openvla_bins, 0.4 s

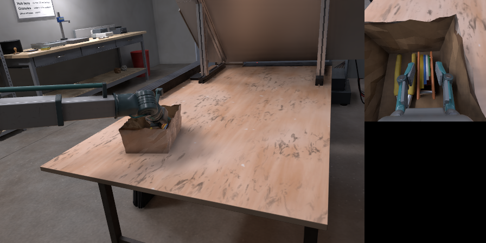R -68 13 1175, 23 32 92, 97 -1 -23, 45. Camera 464, -10 -93 -36

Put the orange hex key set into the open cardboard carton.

125 99 117 128 128 128 120
